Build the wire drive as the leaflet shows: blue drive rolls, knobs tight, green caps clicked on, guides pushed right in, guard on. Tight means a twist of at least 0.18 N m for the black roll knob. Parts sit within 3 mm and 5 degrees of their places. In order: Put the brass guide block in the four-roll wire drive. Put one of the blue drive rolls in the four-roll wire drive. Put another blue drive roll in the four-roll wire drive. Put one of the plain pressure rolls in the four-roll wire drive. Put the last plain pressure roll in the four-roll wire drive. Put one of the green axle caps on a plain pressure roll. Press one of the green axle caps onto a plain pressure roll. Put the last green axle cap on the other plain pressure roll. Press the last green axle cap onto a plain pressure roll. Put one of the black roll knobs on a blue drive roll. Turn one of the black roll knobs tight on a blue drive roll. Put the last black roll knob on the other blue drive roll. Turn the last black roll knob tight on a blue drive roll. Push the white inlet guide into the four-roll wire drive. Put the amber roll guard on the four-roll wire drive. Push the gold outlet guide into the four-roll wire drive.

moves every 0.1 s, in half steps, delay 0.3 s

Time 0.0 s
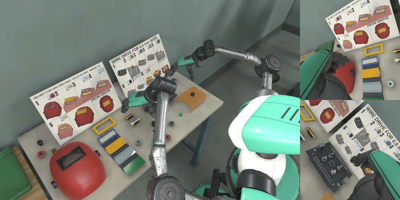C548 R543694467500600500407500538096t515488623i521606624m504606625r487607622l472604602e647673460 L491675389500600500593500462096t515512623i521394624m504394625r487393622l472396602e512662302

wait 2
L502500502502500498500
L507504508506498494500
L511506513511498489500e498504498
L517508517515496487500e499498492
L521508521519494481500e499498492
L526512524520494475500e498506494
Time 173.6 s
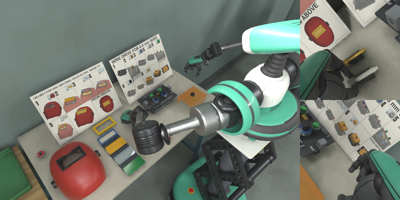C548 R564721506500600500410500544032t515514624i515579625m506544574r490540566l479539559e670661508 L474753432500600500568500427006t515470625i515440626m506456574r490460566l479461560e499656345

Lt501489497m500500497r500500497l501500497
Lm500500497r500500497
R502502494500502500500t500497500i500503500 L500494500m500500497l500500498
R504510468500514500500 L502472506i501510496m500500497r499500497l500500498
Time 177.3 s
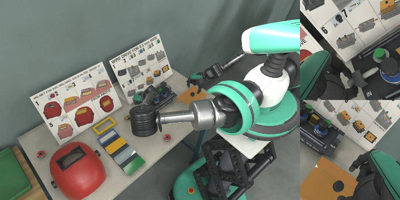C548 R565729480500600500432500573036t515511624i515582625m506544574r490540566l479539559e655672507 L490742458505600504570500428005t514469624i516442625m506455563r490457556l478458551e495655361

R500536500500500498500t500511500i500488500 L502494504i500499500
R500542500t500510500i500488500 L502490502t500502500i499499500
R502538500t500510500i500495500 L500476500t500502500i499498500
R502528500t499503500i500495500 L498460498t501506500i500493500m500500502r500501501l500501501
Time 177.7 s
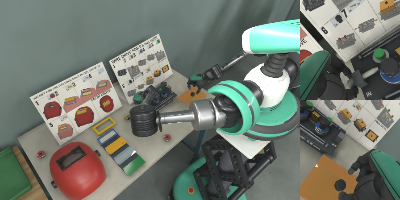C548 R565733480500600500432500574020t515522624i515571625m506544574r490540566l479539559e655674506 L490741458505600505569500428008t514470624i516440625m506455563r490457556l478458551e496655361

R502514500i500498500 L498448498t501511501i500486500r500501502e501478484
Rt500506498i501490498m500500499r500500499l500501499 L498450496t501511500i500486500m500501507r500502506l500501504e501476486
R500502500t502514496i503484495m500500497r500500497l501501498 L498468498t501507500m500500506r500501504l501501504
Rt502518494i503481493l501500497 Lt500503500m500500506r500501507l501501506
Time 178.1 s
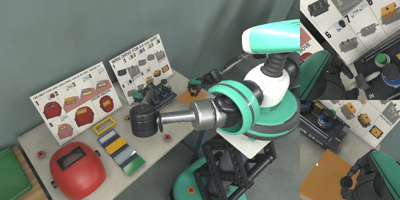C548 R565739480500600500432501573012t515528625i515566626m506544574r490540566l479539559e655677506 L490734458505600505569500428018t515476624i515432625m506455564r490458557l478459551e496652359

Rt502519494i503481493m500500497r500500497l501500497 L500498500m500501505
Rt502515495i502484494m500500497r500500497 Lr500501503l500501504
R502496500t501508498i501492498m500500497r500500497l500500498 L496502496t500502500i500498500r500500502l500500502
R509468509t501507498i501493498m500500497r500500497l500500498e513478507 L469516480498500500500t500504500i500496500m500500501r500500501
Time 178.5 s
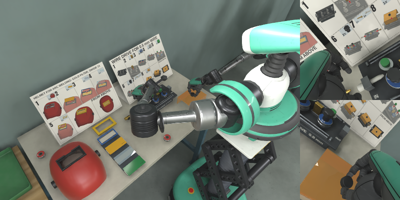C548 R565739480501600500432501573010t515529624i515563625m507544571r490540563l479539556e655677506 L490730457505600505569500428029t515484624i515423625m506456572r490459564l479461558e496650358

R522440525t501508498m500500497r500500497l500501498e533462512 L439532460496500502500
R547438551t501509498i501491498m500500497r500501497l500501498e571452509 L414544442494500504500t500502500
R573454573t501508498i501492498m500500497l500501498e610450501 L405550434494502506500
R586464589t501510497i502490497m500500497e627448488 L418542441496502506500
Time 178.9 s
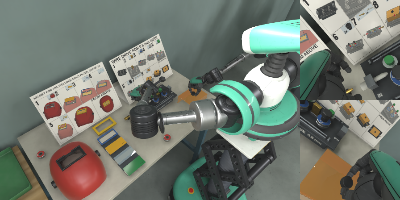C548 R567734482500600500432501573011t515528624i515564625m507544567r490540559l479540554e657673507 L484733454504600503569499428033t515487624i515420625m506457574r490460566l478461560e496651355

R588468592t501512497i502488496m500501498r500501499l500501499e626452472 L439530456
R588470588t501514496i502486495e618454460 L468516476498500502500
R582470583502500500500t501516496i502485495r499501499l500501499e603456455 L487504491
R567476568t502518494i503483494r499501499
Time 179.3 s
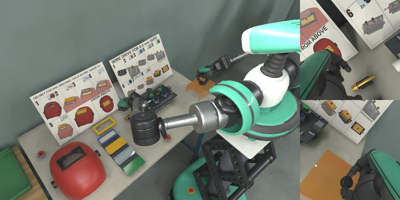C548 R583726498500600499432501574011t515528624i516563625m507544563r490541557l478541552e681663505 L467742442501600500568500427034t515487624i515419625m506457574r490460566l478461560e497653350

R547482549t502519494
R524490526r500502499
R509496509i503482494
hold
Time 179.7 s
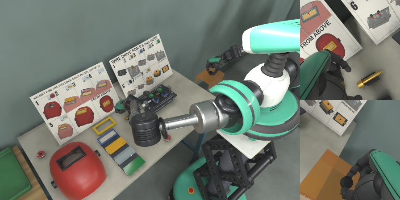C548 R597721512500600500432500573010t516529624i515563625m507545563r490542556l478542551e698656496 L466742441500600500568499427034t515487624i515419625m506457574r490460566l478461560e497653350

L500500500
hold
R500498500
hold
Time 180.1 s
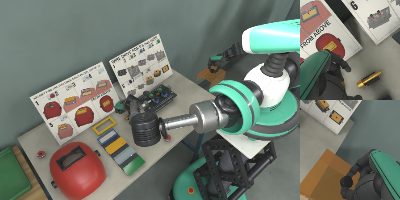C548 R598721513500600500432500573010t516529624i516563625m507545563r490543556l478542551e699656496 L466743441500600500568499427034t515487624i515419625m506457574r490460566l478461560e497653350

L502500500
hold
hold
hold
L496516502t500494500i500506500
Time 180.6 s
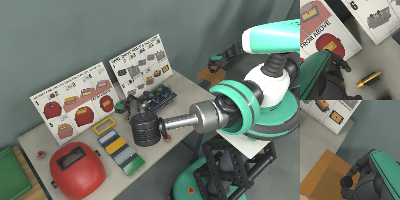C548 R598721513500600500432500574010t516529624i516563625m507545563r490543556l478542551e699656496 L466743441500600500568499427034t515487624i515419625m506457574r490460566l478461560e497653350

L494532504t500488500i500511500
L494546504t500488500i500512500
L494546502t500489500i500512500
L498534500t500490500i500512500
L500518500t500490500i501511500
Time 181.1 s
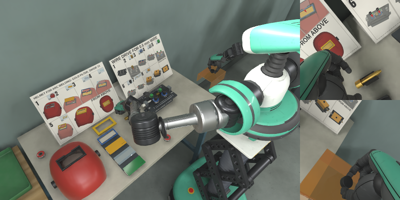C548 R598721513500600500432500574010t516529624i516563625m507545563r490543556l478542551e699656496 L465747442501600500568499427022t515479625i515427625m506457574r490460566l478461560e497654354

L500504500t500496500i500506500
Lt500499499
L500498500t501495498i501507498m500500499r500500499l501500499
Lt501490497i502511496m500500497r500500497l501500497
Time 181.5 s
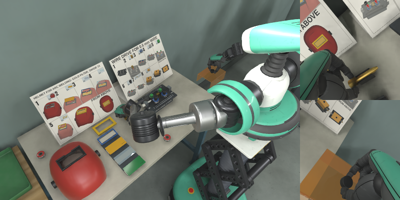C548 R598721513500600500432500574010t516529624i516563625m507545563r490543556l478542551e699656496 L465753442501600500569499427006t515469625i515439626m506457574r490460566l478461560e496656356

Lt501489497i502512496
Lt501489497i502511496m500500497r500500497l501500497
Lm500500497r500500497l500500498
Lm500500497l500500498
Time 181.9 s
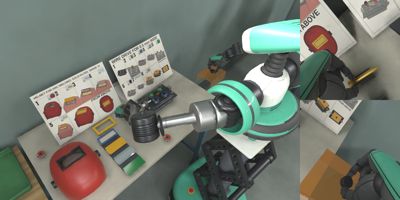C548 R598721513500600500432500574010t516529624i516563625m507545563r490543556l478542551e699656496 L464753442500600500568499427005t515469624i516441626m506457572r490460564l479461558e496656356

L502492500m500500497r500500497l500500498
L502464502
L504430506498504500500m500500497r500499497l500499498
L513398513496514498500
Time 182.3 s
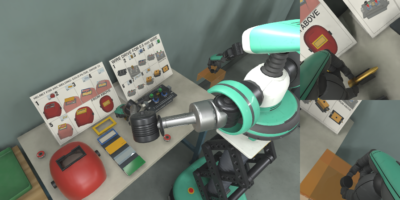C548 R598721513500600500432500574010t516529624i516563625m507545563r490543556l478542551e699656496 L464753442500600500569499427005t515468624i516441626m507456569r490460561l479461555e496656356

L526386524492530499500m500500497r500499498l500499498
L547394541488552499500e498462502
L564414556482570499500
L574444565478582499500m500499498r499499499l500499499
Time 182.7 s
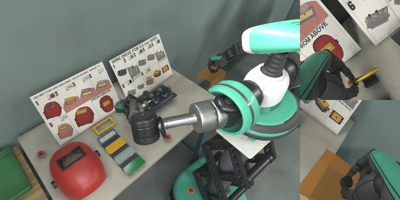C548 R598721513500600500432500574010t516529624i516563625m507545563r490543556l478542551e699656496 L466738444501600498564498423005t515468624i516441625m507456566r490459558l479460553e497651350

L581470567478586499500
L583492567478588499500
L583500567480588499500e497494600
L582504565480588501500e503500608
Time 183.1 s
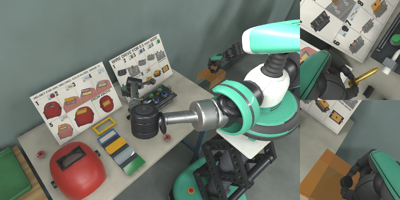C548 R598721513500600500432500574010t516529624i516563625m507545563r490543556l478542551e699656496 L479723454496599486520487403005t515468624i516441625m507456563r490458557l478459551e496645360

L584504565482588503500e511504609
L584506563482588507500e519510607
L584502563487588511500e527508604
L584504561489588515500e535506600
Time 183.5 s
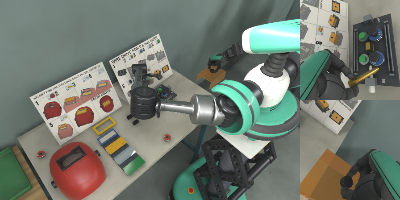C548 R598721513500600500432500574010t516529624i516563625m507545563r490543556l478542551e699656496 L495723467483596477461472412005t515468624i516441625m507455563r490458556l478458551e496645381

L584504559493588516500e540502594
L584506557495586518500e546500589
L584506557499586518500
L582506557501586520500
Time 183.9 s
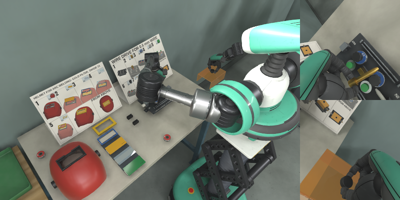C548 R598721513500600500432500574010t516529624i516563625m507545563r490543556l478542551e699656496 L512724480462591485421460454005t515468624i516441625m507455563r490458556l478458551e503646402

L580506555501586522500
L580508553501586522500e559502566
L578514553501586520500e560500558
L567538548501578518500
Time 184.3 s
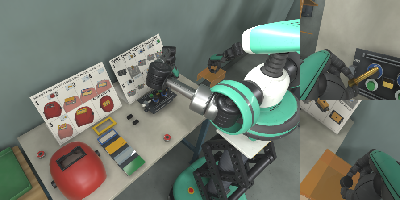C548 R598721513500600500432500574010t516529624i516563625m507545563r490543556l478542551e699656496 L528725493449585512415448506005t515468624i516441625m507455563r490458556l478458551e513647417

L557566540501564516500
L534574524503540510500
L515562509502518504500
L500536500
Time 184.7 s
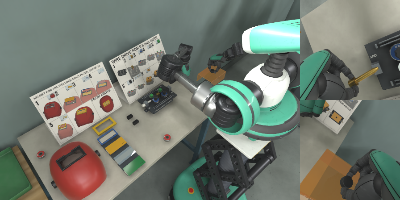C548 R599721513500600500432500574010t516529624i516563625m507545563r490543556l478542551e699656496 L543731505453578542440437549005t515468624i516441625m507455563r490458556l478458551e525651428

hold
Rt503518495i503481493 L500500498
hold
hold
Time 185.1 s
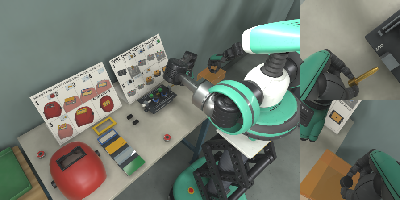C548 R598721513500600500432500574010t516529624i516563625m507545563r490543556l478542551e699656496 L546741507456576548448435556005t515468624i516441625m507455563r490458556l478458551e528657430

L494500496496496504500
L488500495494492506500
L487500493494492506500
L491500493t502489497r500499499
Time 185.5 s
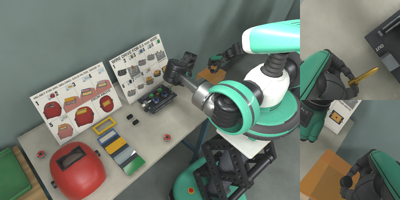C548 R598721513500600500432500574010t517529624i516563625m507545563r490543556l478542551e699656496 L546741507456576548448435556005t515468624i516441625m507455563r490458556l478458551e528657430

L493498490
L493498492
hold
L498500498
